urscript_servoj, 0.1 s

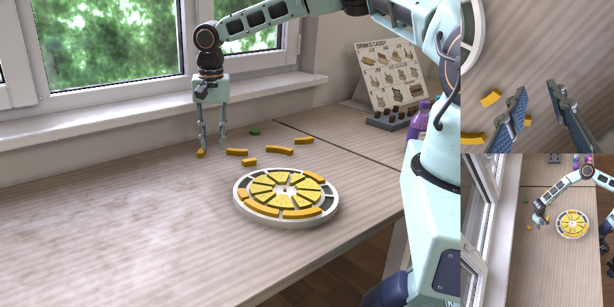R joints -115 -74 -117 75 -69 68 -107, 545 -339 84, 2 -5 -100, 94 35 0, 34. Torso joints 355. Base. Camera 192 501 466, 31 -85 -42, -94 -34 0
servoj([-2.0098, -1.2920, -2.0439, 1.3093, -1.2102, 1.1950, -1.8713])
rq_move(191)
set_torso([0.355])
set_base([0.000, 0.000, 0.0000])

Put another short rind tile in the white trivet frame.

servoj([-2.1105, -1.3525, -2.0652, 1.0688, -1.2021, 1.2388, -1.8568])
set_base([0.000, 0.000, -0.0002])
